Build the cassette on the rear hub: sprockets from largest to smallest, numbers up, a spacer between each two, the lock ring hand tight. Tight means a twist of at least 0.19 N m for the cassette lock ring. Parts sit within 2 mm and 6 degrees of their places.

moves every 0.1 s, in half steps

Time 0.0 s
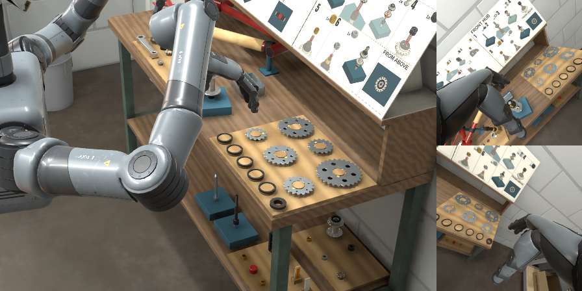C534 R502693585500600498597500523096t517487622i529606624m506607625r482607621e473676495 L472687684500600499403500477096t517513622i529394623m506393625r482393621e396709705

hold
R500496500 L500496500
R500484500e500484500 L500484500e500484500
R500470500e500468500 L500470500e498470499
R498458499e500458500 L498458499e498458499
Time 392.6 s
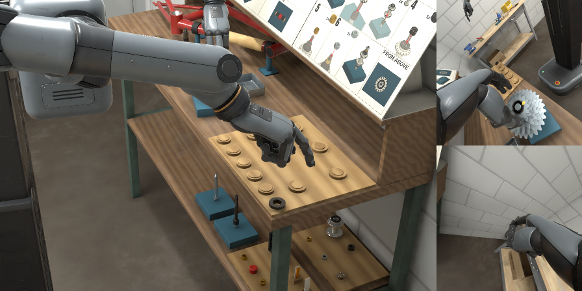C534 R523681510509600498599491489000t535577595i530610621m506540565r487538560e420603477 L495726711499600499482501598066t517495624i527412625m506412625r487460566e428629713

L520494443502480501500t500499500
L525500432500476500500
L529504425498474499500
L528506422500474500500i500501500m500501500
L525508419500474500500i500499500m500501500e508492497
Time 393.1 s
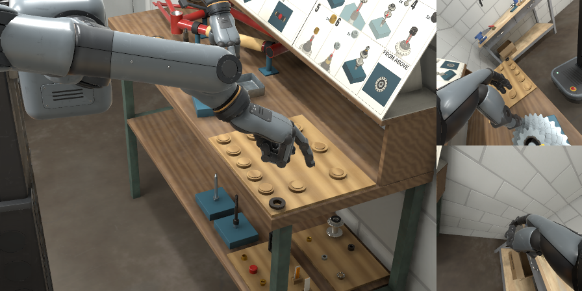C534 R523681510509600498599491489000t535577595i530610621m506540565r487538560e419603477 L501726692498600500460500591065t517494624i527413625m506412625r487460566e427627713

L526512417501474498500t500496500i500501500m500502500r500500499
L528514418501474498500t500499500m500501500r500500501
L528518422498474499500t500497500i500502500m500502500r500500499
L529524425498474499500t500501500i500501500m500500499r500500501
L527528424500476500500m500499500
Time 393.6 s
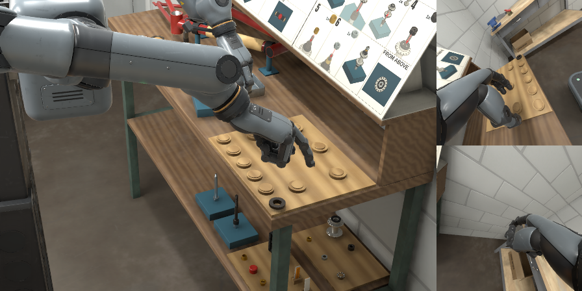C534 R523681510509600498599491489000t535577595i530610621m506540565r487538560e419604477 L509731670498600499438500578061t517491624i527414625m506415625r487460566e434628712

L524526425501476498500m500499500
L524528427501476498500
L526528426500476500500
L529530425500474500500m500501500
L530530423501474498500m500501500
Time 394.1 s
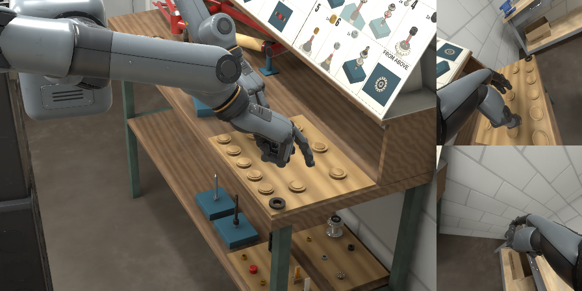C534 R523681510509600498599491489000t535577595i530610621m506540565r487538560e419604477 L516739649498600499421499562062t517492624i527414625m506414625r487460567e451631707

L530526423501476498500t500496500i500502500m500502500r500500499
L527524424501476498500t500499500i500501500m500501500r500500499
L525524423501474498500t500496500i500501500m500502500
L525524423500474500500t500500499m500501500
L526522422500474500500t500501500m500499500r500500501
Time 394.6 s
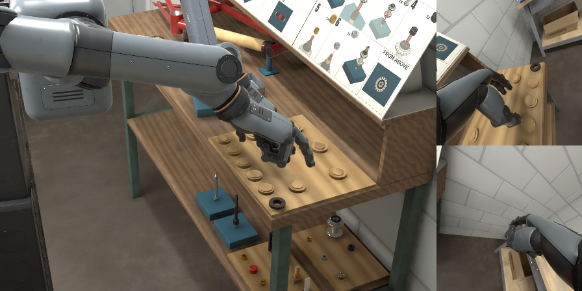C534 R523681510509600498599491489000t535577595i530610621m506540565r487538560e419604477 L523746628498600499409499541058t517489624i527415625m506416625r487460566e470637694

L526522422501474498500m500499500e559530437
Re504492500 L527522420501476498500
L529522421500476500500i500501500m500501500
L528526422498474499500
L525530428501476498500t500499500e532544429
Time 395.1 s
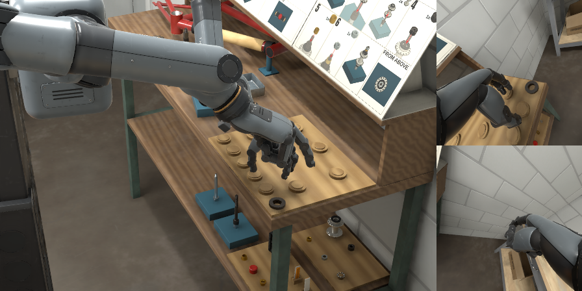C534 R523681510509600498599491489000t535577595i530610621m506540565r487538560e420603477 L530753606498600499402499518059t517491624i527416625m506416625r487460567e483646675

L523528438501480498500
L520524448501482498500
L514522462500486500500e510530456
L510518474498492499500
L504512486
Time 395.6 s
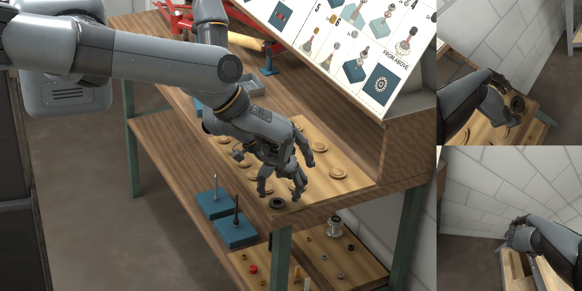C534 R523681510509600498599491489000t535577595i530610621m506540565r487538560e420602476 L535759593499600499400499503059t517491624i527416625m506416625r487460567e487655661

hold
hold
hold
hold
L499504502
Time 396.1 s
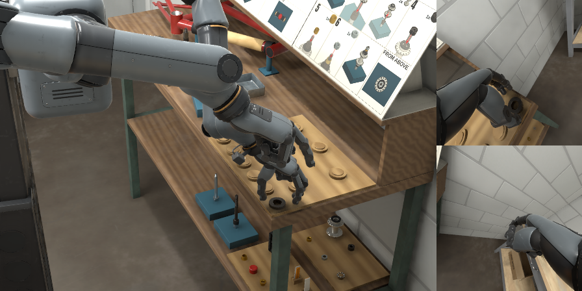C534 R523681510509600498599491489000t535577595i530610621m506540565r487538560e420602477 L535760593499600498400499503059t517491624i527416625m506416625r487460567e487656661

L499510502
L499514502
L498514499
L498510499
L500506500
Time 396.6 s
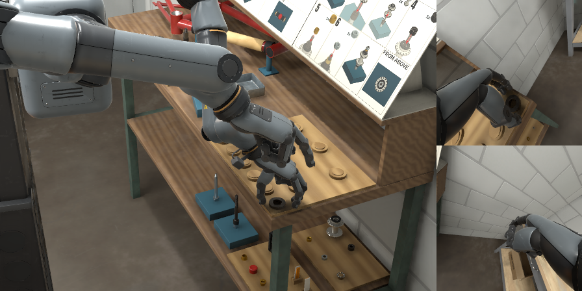C534 R523681510509600498599491489000t535577595i530610621m506540565r487538560e420602477 L535763593499600498400499503059t517491624i527416625m506416625r487460567e486658660

L500504500
hold
L500500500500498500500
Lt500498500i500502500m500503500
Lt500495500i500505500m500505500
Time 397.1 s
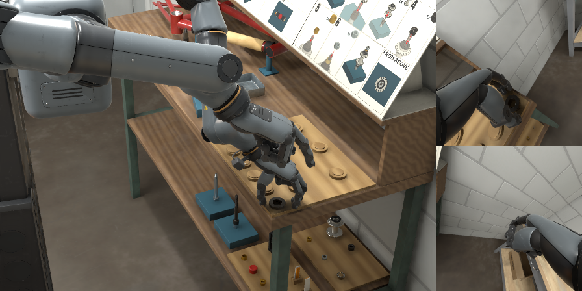C534 R523681510509600498599491489000t535577595i530610621m506540565r487538560e420602477 L535764593499600498400499502058t517490624i527416625m506416625r487460567e486659660

Lm500505500
Lt500496500i500505500m500505500
Lt500496500i500505500m500505500
Lt500496500i500505500m500505500
Lt500496500i499506500m500505500
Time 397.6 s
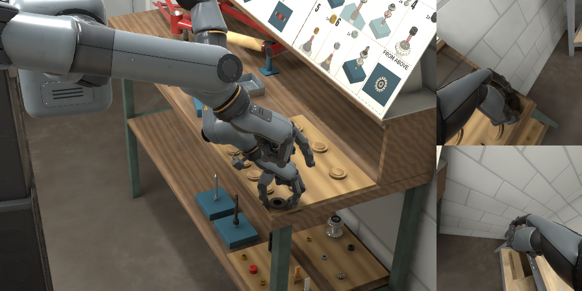C534 R523681510509600498599491489000t535577595i530610621m506540565r487538560e420602477 L535764593499600498400499502042t517483624i526425625m506425625r487460567e486659660

Lt500496500i499506500m500505500
Lt500496500i499506500m500505500
Lt500495500i499506500m500505500
Lt500501500i500501500m500505500
Lt500496499i500503499m500501499r500500499
Lt501491499i500504499m500502499r500500497
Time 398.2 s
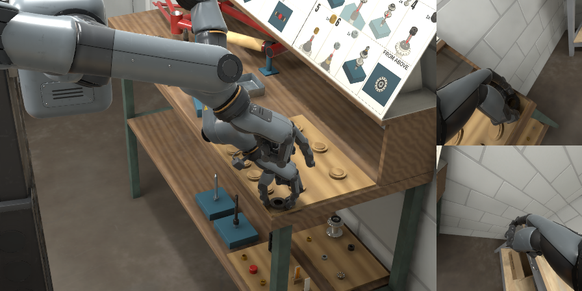C534 R523681510509600498599491489000t535577595i530610621m506540565r487538560e420602477 L535763593499600498400499502035t517482624i526430625m506431625r487460567e486659660

Lt501492499m500501499
Lt501492499m500502499r500500497
Li500504499r500500497
Lm500503499r500500497
hold
